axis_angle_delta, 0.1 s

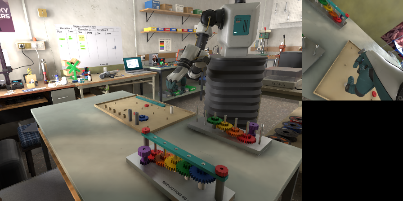R 438 -360 923, 0 -2 -100, 77 -64 2, 15, tips 17 25 106, 17 68 107, 7 44 74, -10 41 66, -21 39 60. Base. Camera 1265 -348 1160, -94 -16 -30, -15 99 -3

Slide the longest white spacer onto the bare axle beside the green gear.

position: -2.2 -2.0 -2.3; rotation: 0.30 0.09 -0.95 3.3; gripper: 1.6; thumb: 0.0 0.0 0.0; index: 0.0 0.1 0.0; middle: 0.0 0.0 0.0; little: 0.1 0.0 -0.1
base: 0.0 0.0 0.0
